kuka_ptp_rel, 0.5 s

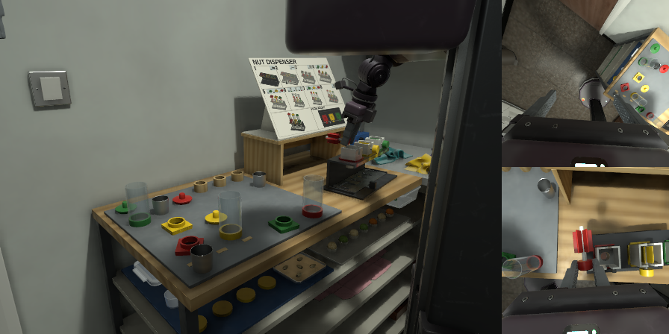R joints -59 13 71 111 -75 -23 54, 98 -559 181, 27 -11 -96, -36 -93 0, 27. L joints 127 34 -119 91 -84 30 141, 519 202 458, 0 0 -100, 0 -100 0, 110. Torso joints 940. Base. Camera 27 487 411, 33 -90 -30, -94 -34 -1

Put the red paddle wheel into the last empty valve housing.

R: PTP_REL {A1 -2.06, A2 0.00, A3 2.98, A4 -8.67, A5 1.12, A6 4.86, A7 -8.00}
R: GRIP(15.5)
L: PTP_REL {A1 -0.08, A2 -0.09, A3 -0.06, A4 -0.21, A5 0.03, A6 0.02, A7 -0.12}
